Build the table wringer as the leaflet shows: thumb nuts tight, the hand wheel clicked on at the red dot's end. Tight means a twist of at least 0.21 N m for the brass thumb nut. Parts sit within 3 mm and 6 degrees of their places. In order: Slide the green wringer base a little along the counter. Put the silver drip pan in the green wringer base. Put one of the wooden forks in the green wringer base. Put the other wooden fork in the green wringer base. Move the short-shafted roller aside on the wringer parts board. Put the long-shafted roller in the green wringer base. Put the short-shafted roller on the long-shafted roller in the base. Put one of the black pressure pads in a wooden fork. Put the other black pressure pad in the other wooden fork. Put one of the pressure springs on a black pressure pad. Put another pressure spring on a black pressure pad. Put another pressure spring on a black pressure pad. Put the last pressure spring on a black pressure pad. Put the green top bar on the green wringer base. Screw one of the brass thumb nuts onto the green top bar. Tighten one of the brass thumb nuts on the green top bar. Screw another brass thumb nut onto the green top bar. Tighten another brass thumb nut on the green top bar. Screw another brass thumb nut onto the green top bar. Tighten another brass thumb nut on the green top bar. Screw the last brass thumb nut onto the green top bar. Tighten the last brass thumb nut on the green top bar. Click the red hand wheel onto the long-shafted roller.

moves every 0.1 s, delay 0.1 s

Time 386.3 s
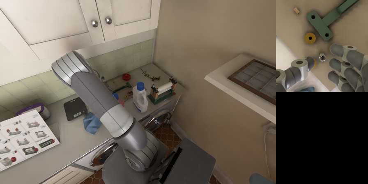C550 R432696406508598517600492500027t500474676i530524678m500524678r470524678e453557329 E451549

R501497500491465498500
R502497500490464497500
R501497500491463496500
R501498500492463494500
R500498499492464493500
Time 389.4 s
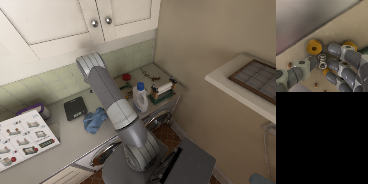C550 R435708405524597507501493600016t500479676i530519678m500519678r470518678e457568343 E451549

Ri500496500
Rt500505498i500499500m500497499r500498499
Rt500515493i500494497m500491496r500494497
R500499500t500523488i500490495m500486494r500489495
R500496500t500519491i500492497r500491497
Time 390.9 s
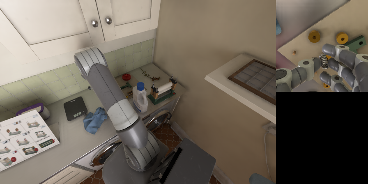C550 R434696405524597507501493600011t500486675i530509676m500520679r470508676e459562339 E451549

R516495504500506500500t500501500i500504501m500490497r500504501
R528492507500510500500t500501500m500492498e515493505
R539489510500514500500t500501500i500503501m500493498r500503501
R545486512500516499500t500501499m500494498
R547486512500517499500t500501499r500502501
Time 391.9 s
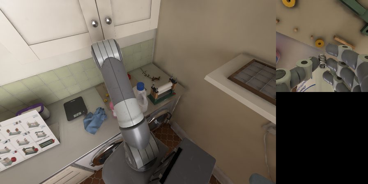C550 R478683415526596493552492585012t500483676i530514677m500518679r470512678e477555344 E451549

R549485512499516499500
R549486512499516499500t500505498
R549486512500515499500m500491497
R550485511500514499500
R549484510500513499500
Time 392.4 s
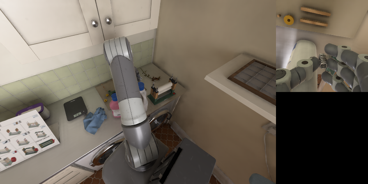C550 R505675422524596485574492566011t500484675i530513677m500518679r470510677e488555348 E451549

R549484510500512499500e524503508
R549484509500512500500e525503508
R549484508500512500500
R548484507500511500500
R549485506500510500500
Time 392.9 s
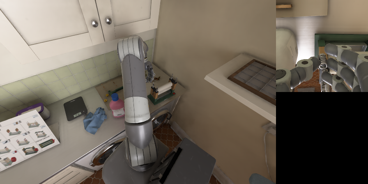C550 R531666427520596480588492548011t500484675i530513677m500518679r470510677e500558353 E451549

R550484505500509500500
R550484504500509500500
R549484503501508500500
R549483503501508500500
R549483502501508500500
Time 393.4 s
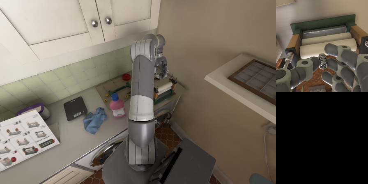C550 R559657429516596477594492532011t500484675i530513677m500518679r470510677e514562356 E451549

R550485501501507500500
R551485501501507501500
R550489500501507501500
R547494499501507500500
R535503499501505500500
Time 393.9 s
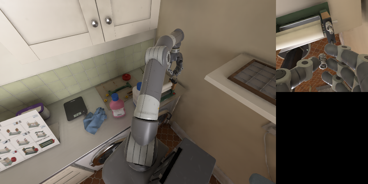C550 R586650430511597477598493518011t500484675i530513677m500518679r470510677e530572360 E451549

R517513500501502500500
R504514501
hold
R500500500
hold
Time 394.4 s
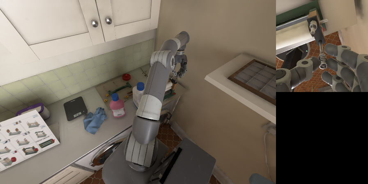C550 R590655430511597478598493517011t500484675i530513677m500518679r470510677e534576361 E451549

hold
R499501500
R499502500501501500500
hold
R500501499500500500500
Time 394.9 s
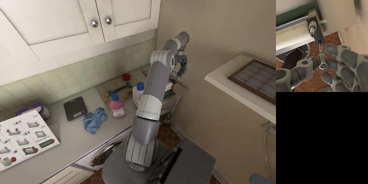C550 R590655430511597478599493516011t500484675i530513677m500518679r470510677e533575361 E451549

R500502500
R500503500
R500503500t500504499m500490496
R499503500
R499502500
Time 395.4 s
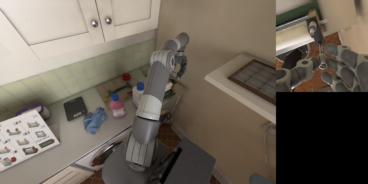C550 R590657430511597478598493516011t500483676i530513677m500518678r470510677e533575361 E451549

hold
Rm500492497r500501500
hold
R500500500t500504499i500500501
R500503500
R500506500
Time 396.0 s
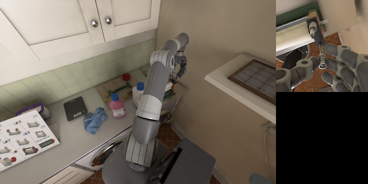C550 R590657430511597478598493516012t500483676i530513677m500517678r470511677e533576361 E451549

R500507500m500493498
R500506500t500503499i500501500
R500504499m500494499r500501501
R499503499t500502499m500495499
R499503500i500501500
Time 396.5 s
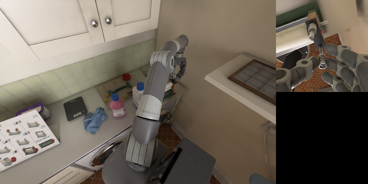C550 R590660430511597478598493516012t500482676i530514678m500518679r470512678e533576361 E451549

R500504500i500501500r500501500
Rt500502499m500496498
Ri500501500
Rm500495498
Rt500505498i500499500m500494498r500499500
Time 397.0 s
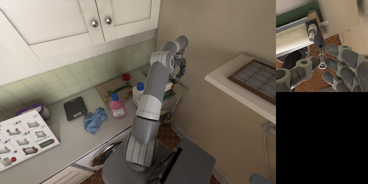C550 R590661430511597478598493516012t500482676i530515678m500518679r470513678e533576362 E451549

R500501500t500508497i500497499m500492497r500497499
R500510500
R500520500
R499523500t500506498
R500519501t500505498m500492498
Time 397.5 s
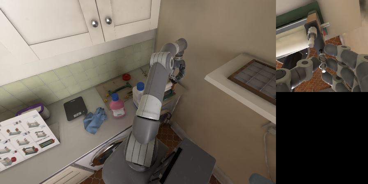C550 R590669430511597478598493516011t500484675i530512677m500518679r470510677e533579363 E451549

R499510500m500493498
Rt500504499i500501500r500501500
hold
Rt500503499
Rt500502499m500494498
Rt500501500m500498500
Rt500499500m500501500
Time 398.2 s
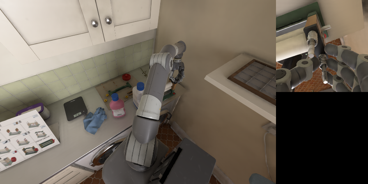C550 R590671430511597478598493516012t500483676i530513677m500519679r470511677e533579363 E451549

Rt500498500i500502500m500502500r500502500
Rt500496500i500504500m500503500r500504500
Rt500495500i500505500m500504500r500505500
Rt500494500i500506501m500504499r500508501
Ri500505501m500502499r500507501
Ri500504501m500500499r500506501
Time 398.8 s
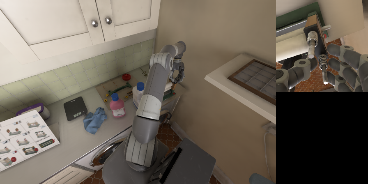C550 R590671430511597478598493516023t500477676i530519677m500523679r470518677e533580363 E451549

hold
R500498500
R501488500
R500476500
R498465500500499500500i500501500
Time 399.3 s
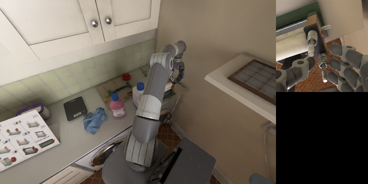C550 R590668430511597478598492516024t500476676i530522678m500523678r470522678e533578362 E451549

R493461500500497500500
R476469501501489500500
R458481501502480500500e473460482
R447492501502476501500
R445499502502476501500
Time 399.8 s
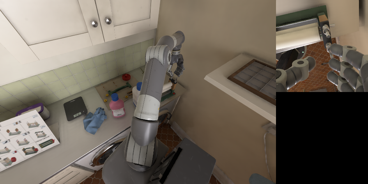C550 R578652431515598484593492537024t500476676i530523678m500523678r470522678e523561354 E451549

R446506503502477501500
R447509504502478502500
R448511503502478502500
R449512502502478502500
R449514502502478503500
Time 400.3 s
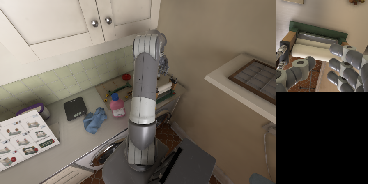C550 R549657433517598495568492573024t500476676i530523678m500523678r470522678e511551347 E451549

R449514503501478503500
R450515503501478503500
R450515503501479503500
R450515503501479503500
R451516504501479503500
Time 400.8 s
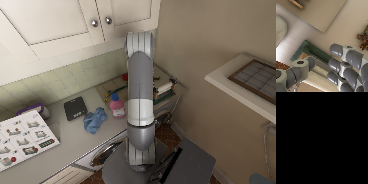C550 R520665434513599503532493594024t500476676i530523678m500523678r470522678e505549345 E451549

R451517504500479503500
R451517504500479503500
R451516505500479503500
R451517504500479503500
R451519504500480503500
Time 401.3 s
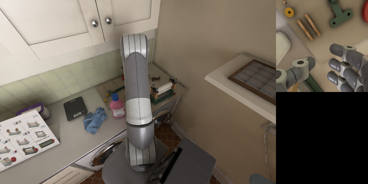C550 R493674437506600507492494599024t500476676i530523678m500523678r470522678e500553349 E451549

R451520504499480503500e494516514
R451520504499479503500
R454521504499480502500
R457523504499482502500
R464524504500485502500
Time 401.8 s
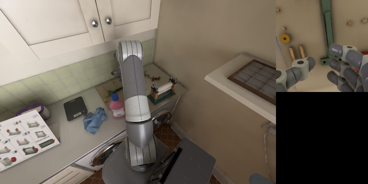C550 R466686439499600505455495589024t500476676i530523678m500523678r470522678e494564357 E451549

R478524502500491502500
R492521500500496501500
R499512500
hold
hold
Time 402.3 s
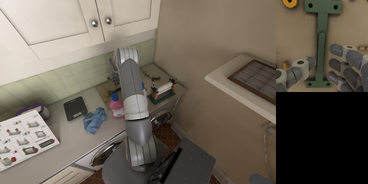C550 R458696440497600504444495583024t500476676i530523678m500523678r470522678e492571360 E451549

hold
hold
hold
R500510500
R500519500
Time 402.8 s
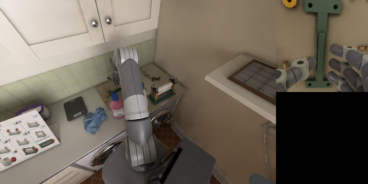C550 R458698440497600504445494583024t500476676i530523678m500523678r470522678e492571361 E451549

R500522501
R500519500
R501513500
R501507500
R500503500
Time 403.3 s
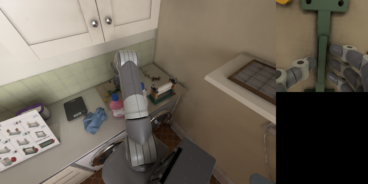C550 R458707440497600504444495583024t500476676i530523678m500523678r470522678e491576363 E451549

R500503500
hold
hold
hold
Rt500504500i500496500m500496500r500496500
Rt500505500m500495500r500495500
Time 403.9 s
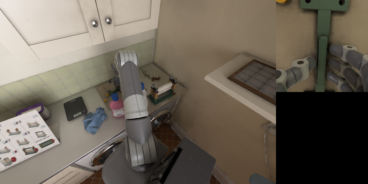C550 R458707440497600504445494583023t500476676i530522678m500522678r470522678e491577364 E451549

Ri500496500m500495500r500495500
Rt500505500i500495500m500495500r500495500
Rt500505500m500495500r500495500
Rt500505500i500495500m500495500r500499500
Rt500504498i500498499m500497499r500497499
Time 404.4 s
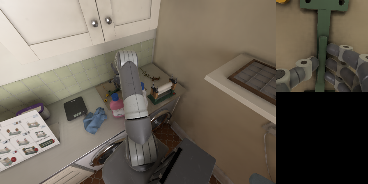C550 R458707441497600504444494583011t500482676i530516678m500516679r470516679e491577364 E451549

R500498499t500515493i500493497m500492496r500491496
R500495499t500525487i500487494m500486494r500485494
R500488500t500528485i500485494m500485493r500484493
R500482500i500485494m500485494
R501475500
R500474500
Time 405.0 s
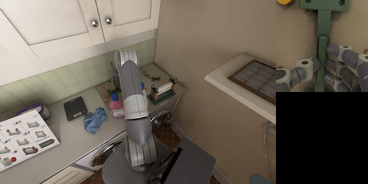C550 R458702440497600504445494583008t500484675i530515677m500515678r470515678e491572361 E451549

R500482501
hold
R500499500
hold
R502498499
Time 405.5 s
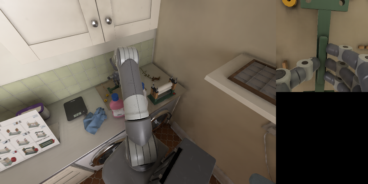C550 R458696440497600504444495583008t500484675i530515677m500515678r470515678e492570360 E451549

R511494500500501500500
R522488500500502500500
R534483501501502500500
R540480500501502500500
R545478501500503500500
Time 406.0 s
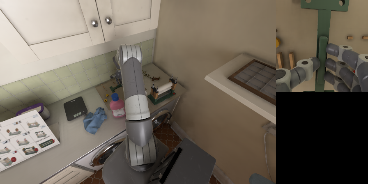C550 R470691441497600506447494584008t500484675i530515677m500515678r470515678e499564357 E451549

R547477501500503500500
R548477501500503500500
R547477500500503500500e526488490
R547477500500503500500
R547477500500502500500
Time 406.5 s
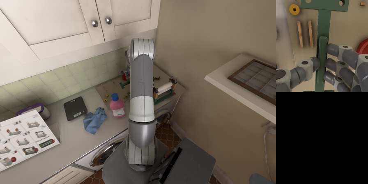C550 R496679441497600507451493587008t500484675i530515677m500515678r470515678e513556352 E451549

R547477499500502500500
R547477498500502500500
R547477496500502500500
R547477494
R547477491
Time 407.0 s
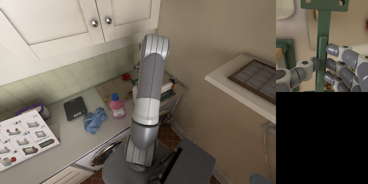C550 R522666440497600507455492589008t500484675i530515678m500515678r470515678e523551345 E451549

R547476488500500500500
R546477485500499500500
R545477483500498500500
R543479480500498500500
R542481477499497500500
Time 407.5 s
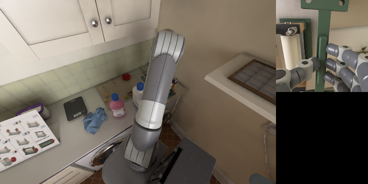C550 R547654433496600508453491588008t500484675i530515678m500515678r470515678e532545336 E451549

R540486476499497500500
R536493478500497500500
R523504485499498500500
R510512493499499500500
R502510498
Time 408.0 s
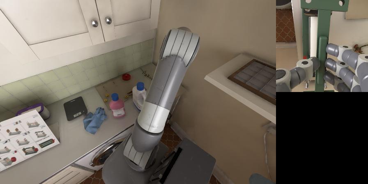C550 R565651422495600507449492585008t500484675i530515678m500515678r470515678e537543331 E451549

hold
R500498499
hold
R500500500
R500501500
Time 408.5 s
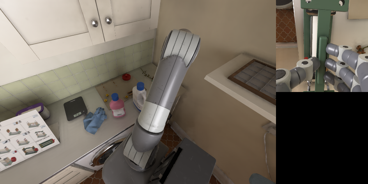C550 R566653422495600507448492585008t500484675i530515678m500515678r470515678e538544331 E451549

R501502500501500500500
R501502500
R500502500
R499501500
R499501500
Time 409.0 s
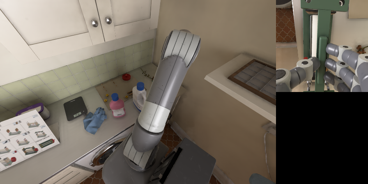C550 R566655422495600507448491585008t500484675i530515678m500515678r470515678e538544331 E451549

R500502499
R500503499
hold
hold
hold
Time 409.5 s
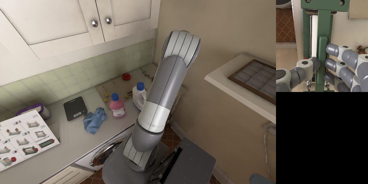C550 R566657422495600507448491585008t500484675i530515678m500515678r470515678e538544331 E451549

R500501500e505501500
R500505500
R500506500
R500504500t500526487i500484493m500484493
R499503499
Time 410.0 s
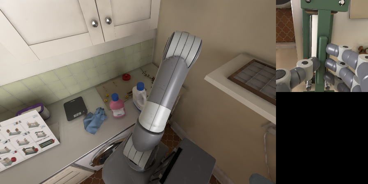C550 R566659422495600507448491585008t500484675i530515677m500515678r470515678e540545332 E451549

R500502499
R500502500
R500502500
hold
hold
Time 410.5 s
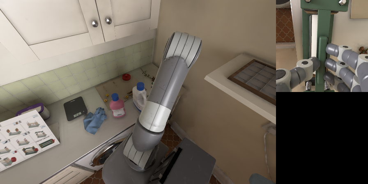C550 R566661422495600507448491585008t500484675i530515677m500515678r470515678e540546332 E451549

hold
hold
R500504499
R500507499
R499505499
hold
